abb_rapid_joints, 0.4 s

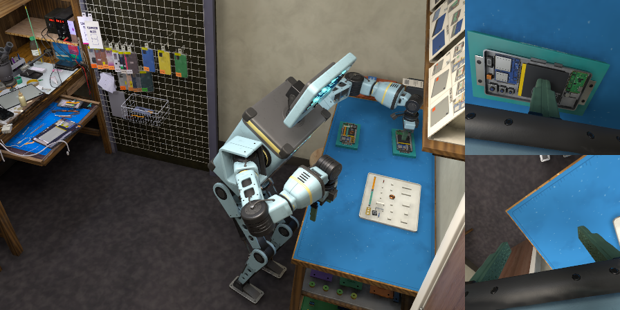R joints 130 51 -77 124 -71 104 -104, 388 -213 1057, 0 0 -100, 0 100 0, 110. L joints 79 86 -54 84 88 -87 21, 418 630 889, 0 0 -100, -42 91 0, 0. Torso joints 396. Base. Camera 850 -1358 2329, -47 60 -65, 79 61 0
T_ROB_R: MoveAbsJ [129.7,51.2,-77.2,124.2,-70.8,103.7,-103.8], vmax, fine, tool0;
T_ROB_R: g_MoveTo 110.0;
T_ROB_L: MoveAbsJ [78.9,86.2,-53.8,83.6,87.9,-87.0,21.3], vmax, fine, tool0;
T_ROB_L: g_MoveTo 0.0;
Set_torso [396.1];
Set_base [0.0,0.0,0.0];

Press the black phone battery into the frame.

T_ROB_R: MoveAbsJ [129.8,51.1,-77.2,124.1,-70.8,103.7,-103.8], vmax, fine, tool0;
T_ROB_L: MoveAbsJ [79.0,85.6,-53.7,82.8,87.6,-87.5,21.0], vmax, fine, tool0;
Set_base [-0.1,0.0,0.0];
